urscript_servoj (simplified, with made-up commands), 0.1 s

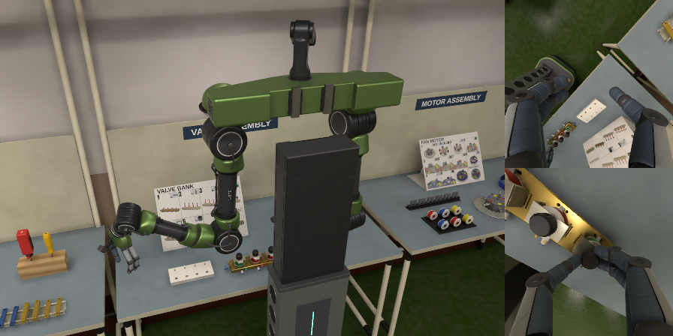R joints -13 -11 92 33 -101 59, 325 -106 895, 2 -2 -100, 70 -71 2, 17, tips 0 -18 145, 12 16 145, -12 18 146. L joints 93 -4 127 33 -97 134, 122 581 1137, 0 0 -100, 82 57 0, 60, tips 0 39 145, 12 -38 146, -12 -38 147. Torso joints 843. Base. Camera -1059 483 2111, 84 -26 -48, -30 -95 0
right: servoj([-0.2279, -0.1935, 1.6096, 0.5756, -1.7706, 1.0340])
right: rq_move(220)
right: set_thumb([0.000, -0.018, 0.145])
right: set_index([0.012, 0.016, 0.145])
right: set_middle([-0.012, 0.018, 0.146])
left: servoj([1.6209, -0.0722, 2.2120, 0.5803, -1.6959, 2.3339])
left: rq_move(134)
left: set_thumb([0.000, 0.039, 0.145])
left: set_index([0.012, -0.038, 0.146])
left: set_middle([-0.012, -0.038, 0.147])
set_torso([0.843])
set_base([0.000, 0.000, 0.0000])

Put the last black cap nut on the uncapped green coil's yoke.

right: servoj([-0.1928, -0.2609, 1.6638, 0.6655, -1.5316, 1.3449])
right: rq_move(250)
right: set_thumb([0.000, 0.002, 0.137])
right: set_index([0.012, 0.001, 0.139])
right: set_middle([-0.012, 0.000, 0.139])
left: rq_move(133)
left: set_index([0.012, -0.037, 0.146])
set_base([0.000, 0.000, -0.0004])
